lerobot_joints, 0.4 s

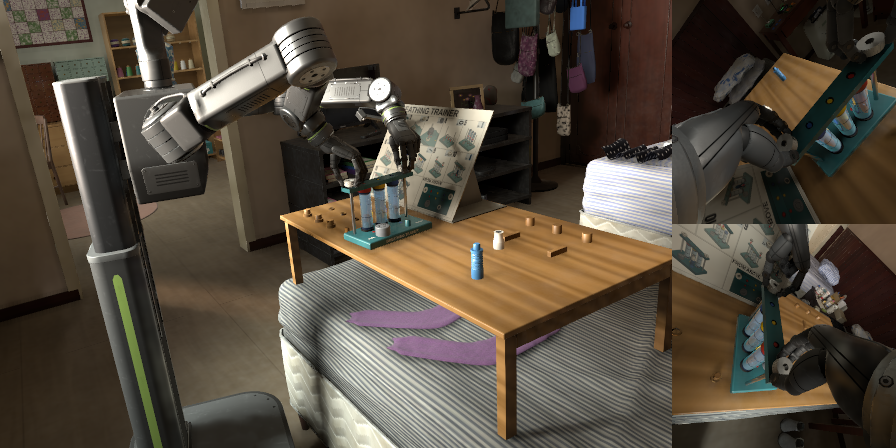R joints 120 31 -122 131 65 -75 118, 443 -94 374, -2 1 -100, 97 -24 -2, 20, tips 14 28 104, 19 60 105, 3 62 105, -11 56 102, -23 58 92. L joints 90 11 -91 56 115 -62 -45, 604 -40 374, 0 2 -100, -11 99 2, 21, tips 14 -26 104, 20 -59 105, 5 -61 105, -8 -33 51, -17 -33 46. Torso joints 675. Base. Camera 107 -1346 698, 22 92 -31, 96 -26 -10
{"right_j1.pos": 119.7, "right_j2.pos": 31.0, "right_j3.pos": -121.8, "right_j4.pos": 130.7, "right_j5.pos": 64.6, "right_j6.pos": -75.4, "right_j7.pos": 117.5, "right_grip.pos": 25, "right_thumb_x.pos": 13.5, "right_thumb_y.pos": 27.7, "right_thumb_z.pos": 103.8, "right_index_x.pos": 18.8, "right_index_y.pos": 59.7, "right_index_z.pos": 105.3, "right_middle_x.pos": 3.0, "right_middle_y.pos": 61.7, "right_middle_z.pos": 104.9, "right_ring_x.pos": -10.9, "right_ring_y.pos": 56.2, "right_ring_z.pos": 102.5, "right_little_x.pos": -23.1, "right_little_y.pos": 57.5, "right_little_z.pos": 92.1, "left_j1.pos": 90.1, "left_j2.pos": 10.7, "left_j3.pos": -91.1, "left_j4.pos": 55.9, "left_j5.pos": 114.8, "left_j6.pos": -62.0, "left_j7.pos": -44.9, "left_grip.pos": 26, "left_thumb_x.pos": 14.1, "left_thumb_y.pos": -25.9, "left_thumb_z.pos": 104.0, "left_index_x.pos": 19.8, "left_index_y.pos": -58.5, "left_index_z.pos": 105.1, "left_middle_x.pos": 5.3, "left_middle_y.pos": -60.5, "left_middle_z.pos": 104.7, "left_ring_x.pos": -7.9, "left_ring_y.pos": -33.5, "left_ring_z.pos": 50.7, "left_little_x.pos": -17.5, "left_little_y.pos": -33.3, "left_little_z.pos": 45.7, "t1.pos": 674.8, "forward.pos": 0.0, "left.pos": 0.0, "turn_left.pos": 0.0}

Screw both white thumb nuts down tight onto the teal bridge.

{"right_j1.pos": 126.6, "right_j2.pos": 22.9, "right_j3.pos": -128.3, "right_j4.pos": 129.0, "right_j5.pos": 71.4, "right_j6.pos": -74.0, "right_j7.pos": 130.3, "right_grip.pos": 8, "right_thumb_x.pos": 13.7, "right_thumb_y.pos": 29.7, "right_thumb_z.pos": 103.8, "right_index_x.pos": 18.8, "right_index_y.pos": 57.6, "right_index_z.pos": 105.4, "right_middle_x.pos": 3.0, "right_middle_y.pos": 60.6, "right_middle_z.pos": 105.0, "right_ring_x.pos": -10.9, "right_ring_y.pos": 56.1, "right_ring_z.pos": 102.5, "right_little_x.pos": -23.0, "right_little_y.pos": 58.2, "right_little_z.pos": 92.1, "left_j1.pos": 88.6, "left_j2.pos": 6.3, "left_j3.pos": -87.8, "left_j4.pos": 45.9, "left_j5.pos": 119.1, "left_j6.pos": -70.6, "left_j7.pos": -60.9, "left_grip.pos": 8, "left_thumb_x.pos": 14.3, "left_thumb_y.pos": -28.3, "left_thumb_z.pos": 103.8, "left_index_x.pos": 20.3, "left_index_y.pos": -57.6, "left_index_z.pos": 105.0, "left_middle_x.pos": 5.4, "left_middle_y.pos": -59.8, "left_middle_z.pos": 104.8, "left_ring_x.pos": -7.8, "left_ring_y.pos": -33.5, "left_ring_z.pos": 50.7, "left_little_x.pos": -17.6, "left_little_y.pos": -33.4, "left_little_z.pos": 45.7, "t1.pos": 674.3, "forward.pos": -0.1, "left.pos": 0.1, "turn_left.pos": 0.0}
